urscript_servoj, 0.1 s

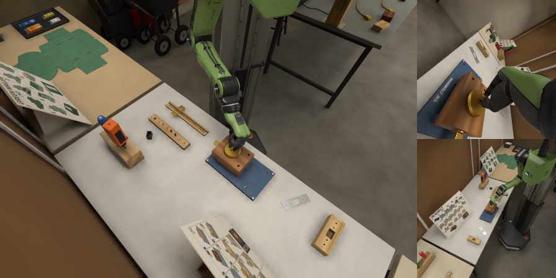R joints -28 7 122 -46 -25, 357 -205 119, 23 -33 -91, 91 40 9, 0, tips 14 38 124, 16 56 126, 7 45 66, -10 42 58. Torso joints 923. Base. Camera 718 -422 806, -52 17 -84, 30 95 1
servoj([-0.4938, 0.1149, 2.1291, -0.8072, -0.4320])
rq_move(255)
set_thumb([0.014, 0.038, 0.124])
set_index([0.016, 0.056, 0.126])
set_middle([0.007, 0.045, 0.066])
set_ring([-0.010, 0.042, 0.058])
set_torso([0.923])
set_base([0.000, 0.000, 0.0000])

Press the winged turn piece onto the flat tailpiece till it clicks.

servoj([-0.4960, 0.1150, 2.1261, -0.8068, -0.4324])
rq_move(254)
set_thumb([0.016, 0.044, 0.123])
set_index([0.017, 0.048, 0.124])
set_middle([0.007, 0.045, 0.065])
set_base([0.000, 0.000, 0.0003])
